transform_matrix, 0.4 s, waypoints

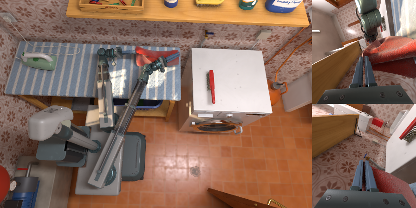R 508 650 199, 88 45 18, 30 -22 -93, 6. L 197 655 201, 98 -1 19, 18 21 -96, 5. Camera 348 -144 1400, 1 33 -95, 100 3 2
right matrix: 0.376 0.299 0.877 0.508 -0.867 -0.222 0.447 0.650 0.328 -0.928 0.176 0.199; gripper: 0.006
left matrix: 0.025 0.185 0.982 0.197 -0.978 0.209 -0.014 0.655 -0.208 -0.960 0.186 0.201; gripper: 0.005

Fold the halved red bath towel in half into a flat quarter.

right matrix: 0.480 0.346 0.806 0.502 -0.798 -0.210 0.565 0.713 0.365 -0.915 0.175 0.199; gripper: 0.005
left matrix: 0.036 0.175 0.984 0.187 -0.983 0.184 0.003 0.719 -0.180 -0.967 0.179 0.200; gripper: 0.000
